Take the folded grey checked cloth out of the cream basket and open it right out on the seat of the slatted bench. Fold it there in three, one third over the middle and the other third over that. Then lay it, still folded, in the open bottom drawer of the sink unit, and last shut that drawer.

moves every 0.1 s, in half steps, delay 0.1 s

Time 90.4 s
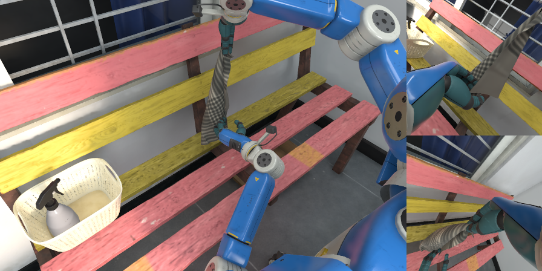C545 R517602438500600500511500599000t516542626i522553626m504549626e596575408 L525663427506521598600500494026t515474624i521432626m505433625e517689310

hold
hold
hold
hold
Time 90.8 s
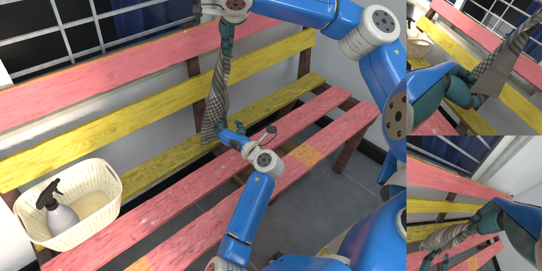C545 R517602438500600500511500599000t516542626i522553626m504549626e596575408 L525663427506521598600500494026t515474624i521432626m505433625e517689310

hold
hold
hold
hold
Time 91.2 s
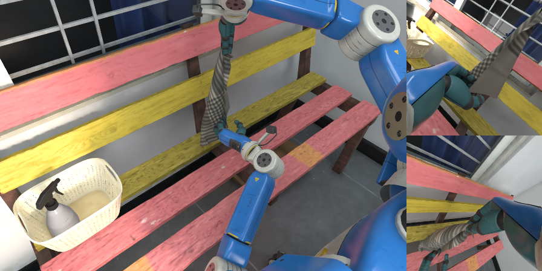C545 R517602437500600500511500599000t516542626i522553626m504549626e596575408 L525663427506521598600500494026t515474624i521432626m505433625e517689310

hold
hold
hold
hold
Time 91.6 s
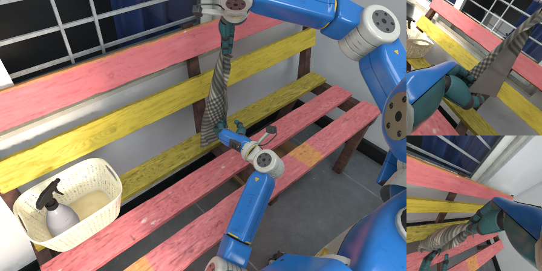C545 R517602437500600500511500599000t516542626i522553626m504549626e596575408 L525663427506521598600500494026t515474624i521432626m505433625e517689310

hold
hold
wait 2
L497496499t500497500i500507499m500504500
L496496500
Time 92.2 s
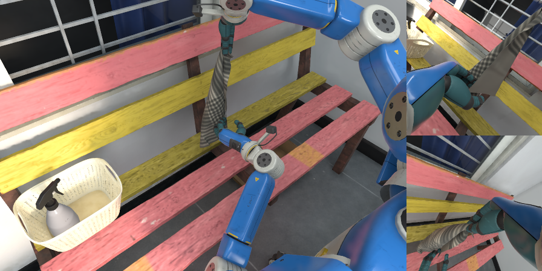C545 R517602437500600500511500599000t516542626i522553626m504549626e596575408 L525663427506521598600500494026t515474624i521432626m505433625e517689310

L493498499t500497500i500506499m500505500
L493498499t500497500i500505500m500505500
L495498498m500505500
L495496498t500497500i500504500m500505500
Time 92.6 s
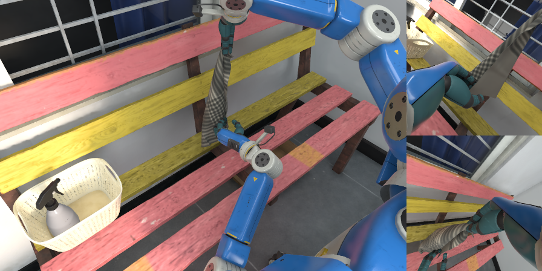C545 R517602437500600500511500599000t516542626i522553626m504549626e596575408 L523663427506521598600500494015t515470624i521441625m505439625e516689310

L495496498t500497500i500505500m500505500
L495496498t500497500i500505500m500505500
Lt500497500i500505500m500505500
Lt500497501i500505500m500505500
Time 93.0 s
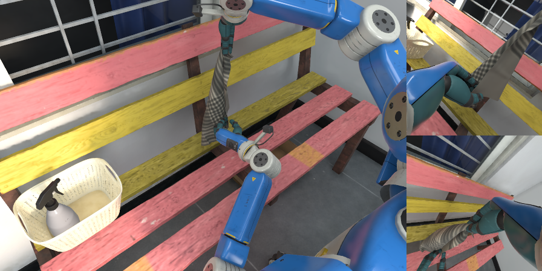C545 R517602437500600500511500599000t516542626i522553626m504549626e596575408 L522663427506521598600500494006t515467624i521446625m505445625e515689310

L499496498t500497501i500505500m500505500
Lt500496500i500505499m500505500
Lt500494500i500504499m500505500
Lt500493500
